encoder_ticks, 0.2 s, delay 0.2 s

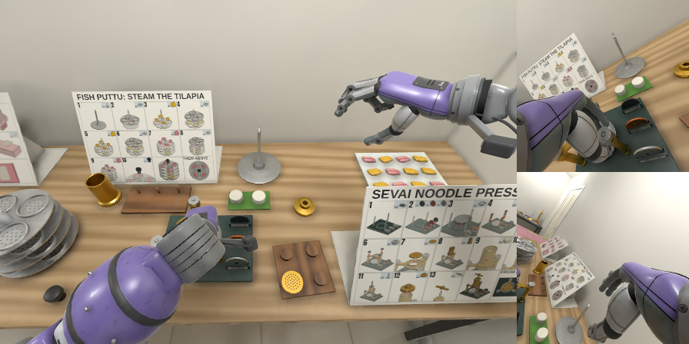R joints 33 59 -10 119 90 -52 -19, 449 -184 362, 32 38 -87, 56 66 50, 60, tips 15 10 124, 24 85 125, 7 85 125, -10 40 66. L joints 20 28 -46 132 -8 -101 63, 337 102 124, 0 0 -100, -97 -25 0, 25, tips 15 -26 124, 24 -67 125, 6 -66 125, -10 -40 66. Torso joints 527. Base. Head 0 48. Camera 98 -1 621, 67 0 -74, 0 -100 0
2423,2723,1937,3405,3074,1461,1836,60,15,10,124,24,85,125,7,85,125,-10,40,66,2274,2361,1525,3545,1961,899,2760,25,15,-26,124,24,-67,125,6,-66,125,-10,-40,66,527,0,0,2048,2048,2595

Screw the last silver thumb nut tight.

2423,2722,1937,3403,3075,1461,1835,59,15,10,124,24,85,125,7,85,125,-10,40,66,2371,2610,1501,3528,2398,1310,2338,4,19,-63,109,22,-49,119,5,-49,118,-10,-40,61,527,0,0,2048,2047,2594
